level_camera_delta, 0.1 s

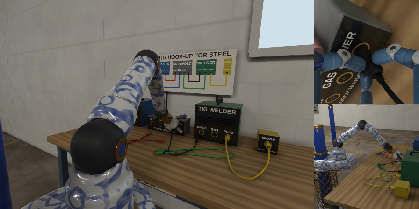R 135 303 981, 44 57 70, -31 82 -48, 16, tips 0 -11 125, 17 7 132, -16 9 132. Base. Camera 1216, 0 15 99, 100 -2 0

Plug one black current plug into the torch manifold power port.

R502500504500500500485t500503498i486494490m514493490 B500500500
